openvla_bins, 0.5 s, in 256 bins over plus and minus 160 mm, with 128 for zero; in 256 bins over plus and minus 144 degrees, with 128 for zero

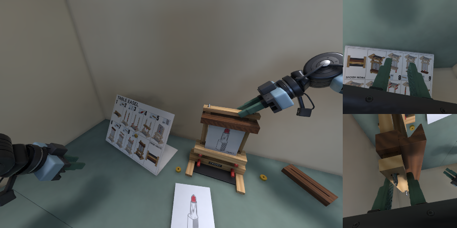R 251 -9 432, -66 48 57, -34 49 -80, 25. L -326 168 419, 16 42 90, -84 -42 34, 30. Base. Camera 545, 0 -86 -52

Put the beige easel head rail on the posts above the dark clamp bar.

128 128 128 128 128 128 126 128 128 128 128 128 128 69 128 128 128
